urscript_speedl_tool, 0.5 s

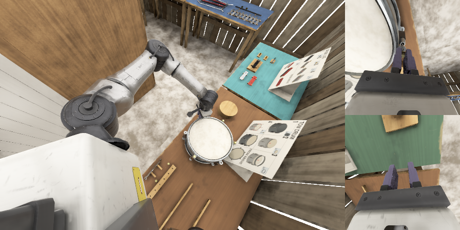R -254 734 -272, -17 93 -32, -73 9 68, 27. L 183 675 332, 0 100 1, -29 -1 96, 9. Base. Head 70 64. Camera 867, 0 90 44, 100 0 0

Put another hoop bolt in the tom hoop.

speedl(in_tool([0.000, 0.000, 0.000, 0.00, 0.00, 0.00]), a=5) # right
rq_move(182) # right
speedl(in_tool([0.000, 0.000, 0.007, 0.00, 0.00, 0.00]), a=5) # left
rq_move(191) # left
set_base([0.000, 0.000, 0.000])
set_head([0.00, 0.00])
